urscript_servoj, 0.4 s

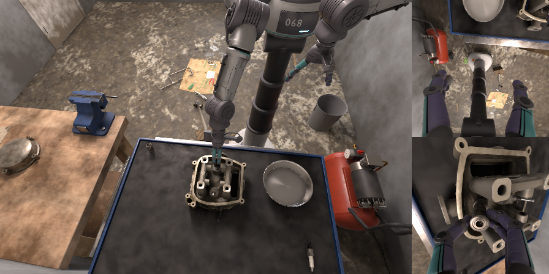R joints 107 -10 -19 72 60 -20 -47, 480 -201 1048, 41 0 -91, 91 1 41, 18, tips 0 -17 96, 8 13 97, -8 12 97. L joints 124 13 70 89 124 81 -22, 326 17 1246, 0 0 -100, 0 -100 0, 83, tips 0 50 96, 8 -49 97, -8 -49 97. Torso joints 530. Camera 757 -165 1624, -52 -12 -85, -14 99 -5
servoj([1.8653, -0.1669, -0.3280, 1.2520, 1.0492, -0.3533, -0.8186]) # right
rq_move(200) # right
set_thumb([0.000, -0.017, 0.096]) # right
set_index([0.008, 0.013, 0.097]) # right
set_middle([-0.008, 0.012, 0.097]) # right
servoj([2.1644, 0.2233, 1.2279, 1.5605, 2.1581, 1.4138, -0.3831]) # left
rq_move(0) # left
set_thumb([0.000, 0.050, 0.096]) # left
set_index([0.008, -0.049, 0.097]) # left
set_middle([-0.008, -0.049, 0.097]) # left
set_torso([0.530])

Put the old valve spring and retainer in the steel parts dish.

servoj([2.0581, -0.1885, -0.2988, 1.4722, 1.1145, -0.3522, -0.9250]) # right
rq_move(255) # right
set_thumb([0.000, -0.003, 0.091]) # right
set_index([0.008, 0.003, 0.093]) # right
set_middle([-0.008, 0.004, 0.094]) # right
servoj([2.1629, 0.2227, 1.2269, 1.5612, 2.1567, 1.4118, -0.3824]) # left
set_torso([0.531])
